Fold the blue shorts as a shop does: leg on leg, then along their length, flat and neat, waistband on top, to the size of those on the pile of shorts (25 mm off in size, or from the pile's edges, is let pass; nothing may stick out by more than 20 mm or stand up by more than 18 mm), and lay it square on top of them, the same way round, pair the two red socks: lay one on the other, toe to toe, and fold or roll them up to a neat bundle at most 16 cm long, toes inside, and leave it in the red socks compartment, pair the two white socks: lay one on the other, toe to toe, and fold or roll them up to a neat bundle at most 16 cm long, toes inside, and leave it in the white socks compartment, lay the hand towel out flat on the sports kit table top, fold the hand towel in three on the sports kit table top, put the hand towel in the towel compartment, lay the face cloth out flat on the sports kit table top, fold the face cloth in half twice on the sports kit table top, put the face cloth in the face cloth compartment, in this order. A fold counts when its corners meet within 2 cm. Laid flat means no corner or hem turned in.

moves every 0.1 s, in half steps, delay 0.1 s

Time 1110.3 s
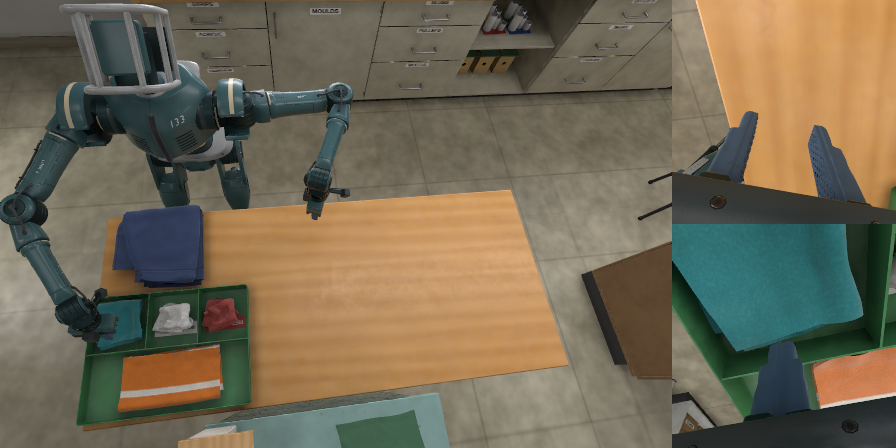C567 R350813277502598479599500512000e309743352 L507789379500600499477499403044e522735454

R520500484496500500500
R520502484496500500500
R520502484496500500500
R520506484496500500500
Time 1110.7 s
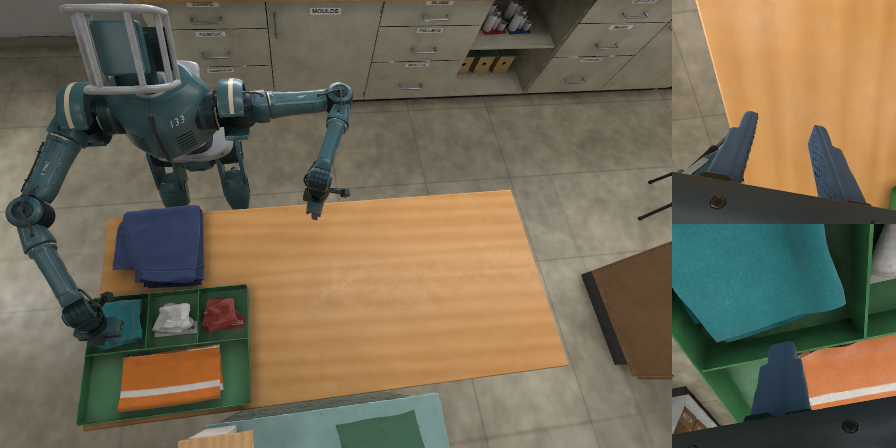C567 R354813273503597476599500512000e314743350 L507789379500600499477499403044e522735454

R518512484494500499500
R516518488
R509520491496500500500
R507520495
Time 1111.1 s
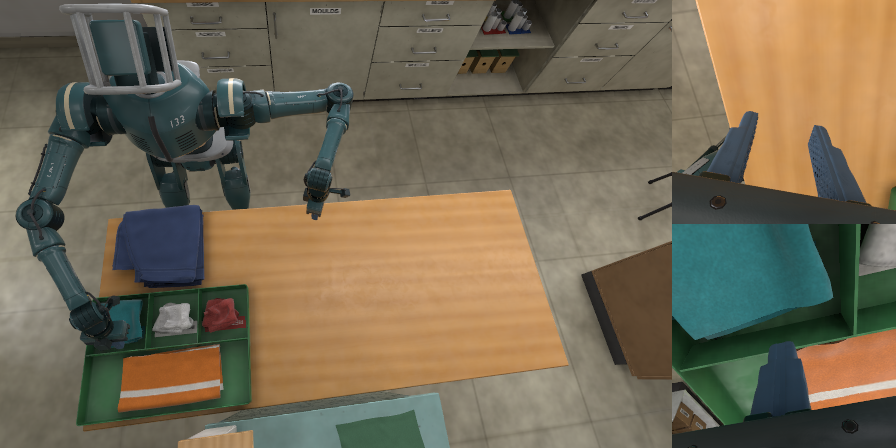C567 R358815270503596473599500512000e320745349 L507789379500600499477499403044e522735454

R502522498
R502524500
R502522500
R500520500
